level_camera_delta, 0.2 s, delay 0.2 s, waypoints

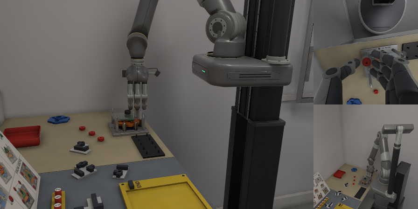R -83 370 1297, 0 100 0, 9 0 -100, 33, tips 0 -28 176, 30 24 178, 0 28 179, -30 24 178. Base. Camera 467, 0 28 96, 100 -2 0

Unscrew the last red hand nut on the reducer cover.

R501500500500604500499t500499500i500502500m500498500r500502500 B500500500
